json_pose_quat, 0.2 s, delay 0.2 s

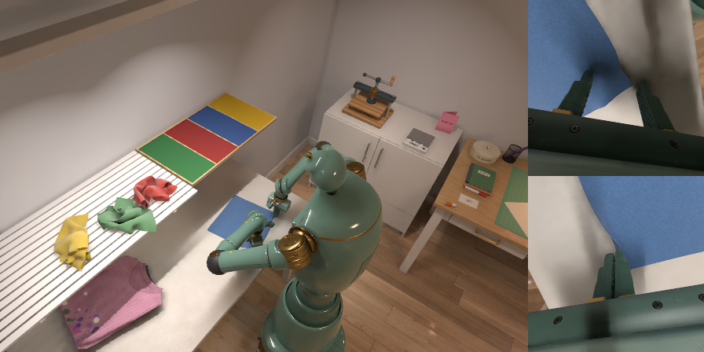R 360 -146 807, 5 6 -100, 99 11 6, 1. L 336 80 796, 2 -1 -100, -78 63 -2, 56. Base. Camera -199 963 2302, 36 -61 -70, -82 -57 8
{"right": {"position": [0.360, -0.146, 0.807], "rotation": [0.000, 0.666, 0.745, 0.038], "gripper": 0.001}, "left": {"position": [0.336, 0.080, 0.796], "rotation": [0.005, -0.431, 0.902, -0.007], "gripper": 0.056}, "base": [0.000, 0.000, 0.000]}

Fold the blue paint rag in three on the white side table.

{"left": {"position": [0.336, 0.081, 0.789], "rotation": [0.005, -0.431, 0.902, -0.008]}}
